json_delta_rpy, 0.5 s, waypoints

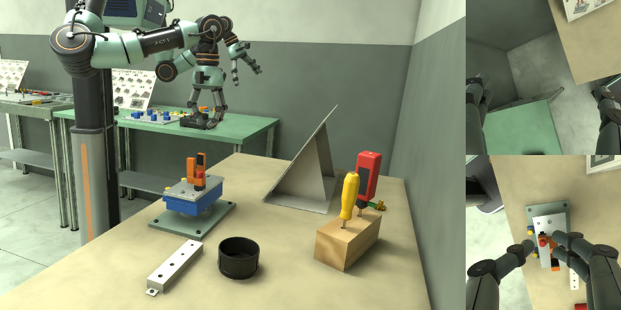R 347 -339 248, 0 0 -100, 90 -44 0, 21, tips 0 -20 146, 12 19 146, -12 19 146. L 461 258 340, 47 0 -88, -62 -71 -33, 126, tips 0 75 145, 12 -74 147, -12 -74 147. Base. Camera 441 -1242 418, -2 96 -28, 100 3 5

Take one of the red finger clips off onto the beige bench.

{"right": {"position": {"x": 0.8, "y": -0.4, "z": 0.5}, "rotation": {"roll": 0.1, "pitch": -0.1, "yaw": 0.0}, "thumb": {"thumb_x": 0.0, "thumb_y": 0.0, "thumb_z": -0.3}, "index": {"index_x": 0.0, "index_y": 0.4, "index_z": 0.1}, "middle": {"middle_x": 0.0, "middle_y": 0.4, "middle_z": 0.1}}, "left": {"position": {"x": 0.5, "y": -0.6, "z": -0.1}, "rotation": {"roll": 0.2, "pitch": 0.0, "yaw": 0.0}}, "base": {"forward": -41.8, "left": -83.4, "turn_left": 1.5}}
